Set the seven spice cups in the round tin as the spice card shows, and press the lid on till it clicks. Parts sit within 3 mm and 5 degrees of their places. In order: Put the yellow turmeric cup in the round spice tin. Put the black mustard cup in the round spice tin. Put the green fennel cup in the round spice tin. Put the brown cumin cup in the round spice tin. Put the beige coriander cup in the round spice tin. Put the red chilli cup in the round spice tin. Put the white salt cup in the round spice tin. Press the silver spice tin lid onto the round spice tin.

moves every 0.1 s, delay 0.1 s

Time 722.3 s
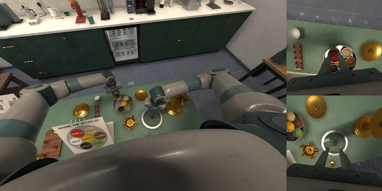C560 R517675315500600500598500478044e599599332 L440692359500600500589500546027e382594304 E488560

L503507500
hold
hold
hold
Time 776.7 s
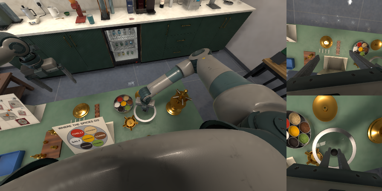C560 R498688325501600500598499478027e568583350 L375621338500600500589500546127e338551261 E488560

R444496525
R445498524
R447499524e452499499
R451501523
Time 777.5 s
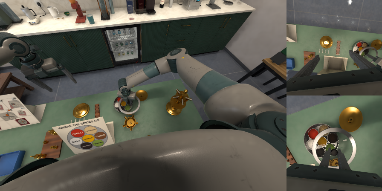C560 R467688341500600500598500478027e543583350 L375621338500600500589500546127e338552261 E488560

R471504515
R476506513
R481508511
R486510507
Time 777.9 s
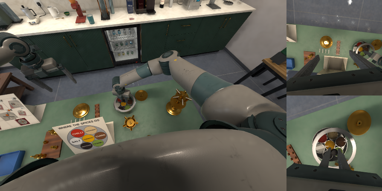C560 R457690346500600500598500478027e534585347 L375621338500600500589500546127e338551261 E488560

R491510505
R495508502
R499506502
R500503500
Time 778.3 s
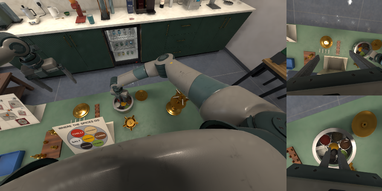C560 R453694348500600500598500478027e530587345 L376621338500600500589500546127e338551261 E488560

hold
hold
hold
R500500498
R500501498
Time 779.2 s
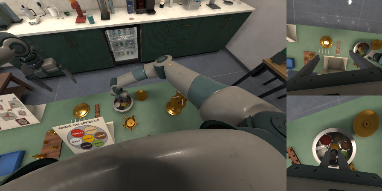C560 R453696348500600500598500478027e528589344 L375621338500600500589500546127e338551261 E488560

R501502500
R501500500
hold
hold
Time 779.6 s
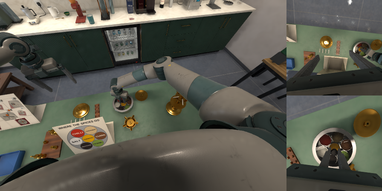C560 R452698348500600499598500478027e528590343 L375621338500600500589500546127e338552261 E488560

hold
hold
hold
R502498499
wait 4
R501500500
R501502500
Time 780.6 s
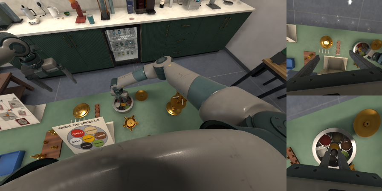C560 R453697348500600499598500478027e528590344 L375621338500600500589500546127e338552261 E488560

R501504499
R501504499
R501504498
R501503498
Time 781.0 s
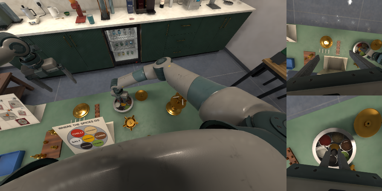C560 R453699348500600499598500478027e528591343 L375621338500600500589500546127e338552261 E488560

R501503498
R501504499
R501505498
R501505498
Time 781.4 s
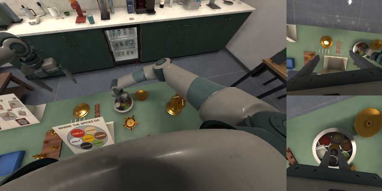C560 R452700348500600500598500478027e527592343 L375621338500600500589500546127e338552261 E488560

R501506498
R501508498
hold
R501509498
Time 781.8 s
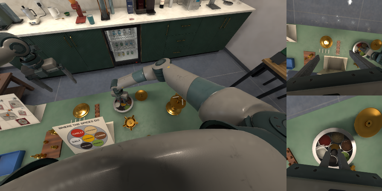C560 R452700349500600500598500478027e527592343 L375621338500600500589500546127e338552262 E488560

R501508498
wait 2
R501507498
R501506498
R501505498
hold
R501504498
R501503498
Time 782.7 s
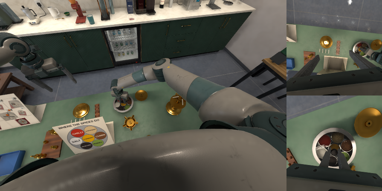C560 R452701348500600500598500478027e527592343 L375621338500600500589500546127e338552262 E488560

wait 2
R501502498
R501501499
R501500498
R501499498
R501497498
R501496499
R501495498
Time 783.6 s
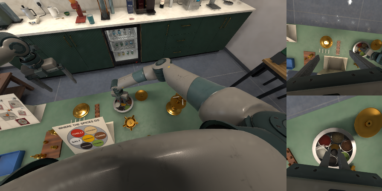C560 R453700348500600500598500478027e527592342 L375621338500600500589500546127e338551261 E488560

R501494498
hold
hold
hold
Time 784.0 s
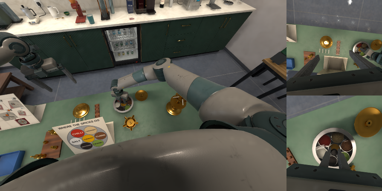C560 R453700347500600499598500478027e528592342 L376621338500600500589500546127e338551261 E488560

R501495500
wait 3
R501496499
R501497499
R501498499
R501499499
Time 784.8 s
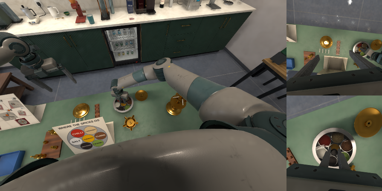C560 R453700348500600499598500478027e528592342 L376621338500600500589500546127e338551261 E488560

hold
R501498500
hold
hold
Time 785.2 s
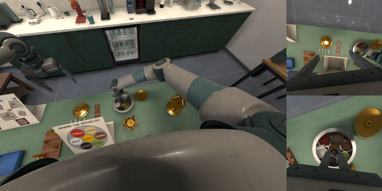C560 R453701348500600499598500478027e527592342 L376621338500600500589500546127e338551261 E488560

hold
R502499500501500500523
hold
R502499499
hold
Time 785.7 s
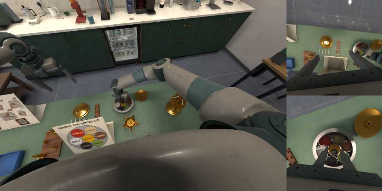C560 R452700348500600500598500478050e527592343 L375621338500600500589500546127e338552261 E488560

R501497498
R501494498
R501489498
R502483499
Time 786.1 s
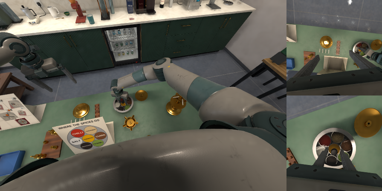C560 R453700348500600500598500478050e528591343 L375621338500600500589500546127e338552261 E488560

R502474500500500500506
R502466500
R502457500500500500515
R502447499
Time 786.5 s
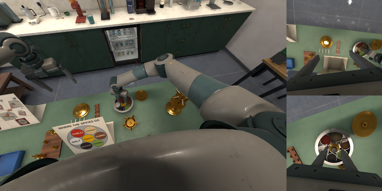C560 R453692348500600500598500478069e529587345 L375621338500600500589500546127e338552261 E488560

R505441498499500500515
R512440498
R520443496500500500516
R527445496500500500500
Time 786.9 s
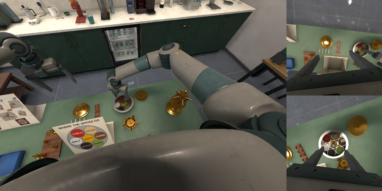C560 R455671348500600500598501478102e536573351 L376621338500600500589500546127e338552261 E488560

R533447496500500500515
R536450496
R537454496499500499511
R535460495
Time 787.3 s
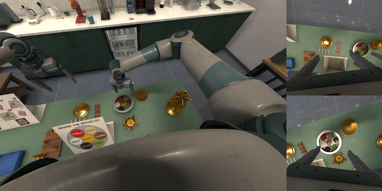C560 R464657347499600501597501478128e544565355 L375621338500600500589500546127e338552261 E488560

R532467495e529474505
R527473495
R521478496
R515483496
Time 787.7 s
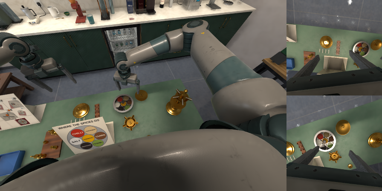C560 R474646345500600500598500478128e554556356 L375621338500600500589500546127e338552261 E488560

R510489497
R506494498500500500500
hold
hold
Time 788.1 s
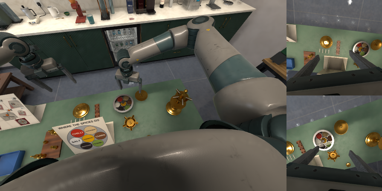C560 R477643345500600500598500478128e558553357 L375621338500600500589500546127e338551261 E488560

hold
hold
hold
hold
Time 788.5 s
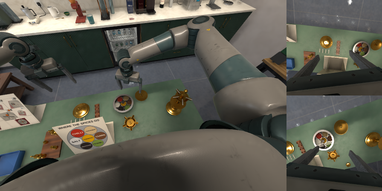C560 R477643345500600500598500478128e558553357 L375621338500600500589500546127e338551261 E488560

hold
hold
hold
hold
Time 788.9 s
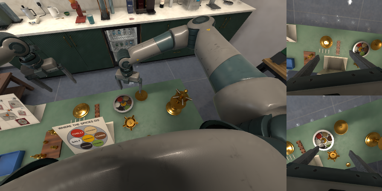C560 R477643345500600500598500478128e558553357 L375621338500600500589500546127e338551261 E488560

done
